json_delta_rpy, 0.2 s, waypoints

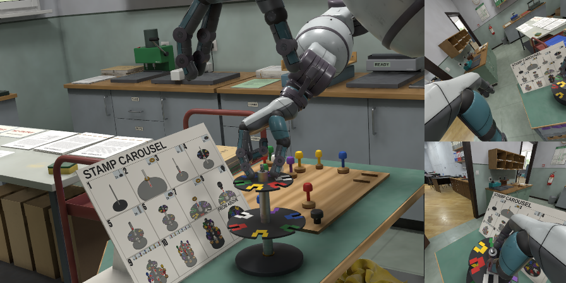R 615 233 208, -11 48 -87, 97 25 1, 16, tips 24 34 153, 23 84 154, 9 56 80. L 511 605 488, 0 0 -100, -100 0 0, 119, tips 21 14 152, 30 -130 154, 6 -130 154. Base. Camera 241 1377 590, 38 -89 -25, -93 -37 -10

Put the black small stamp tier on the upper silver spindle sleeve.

{"right": {"position": {"x": 6.2, "y": -23.8, "z": 13.5}, "grip": 0.22, "thumb": {"thumb_x": -2.5, "thumb_y": -7.1, "thumb_z": 0.5}, "index": {"index_x": -0.5, "index_y": 4.4, "index_z": 0.0}, "middle": {"middle_x": 0.0, "middle_y": -0.4, "middle_z": 8.1}}, "left": {"position": {"x": 0.1, "y": -0.2, "z": 0.3}}, "base": {"forward": -0.1, "left": 0.0, "turn_left": 0.0}}
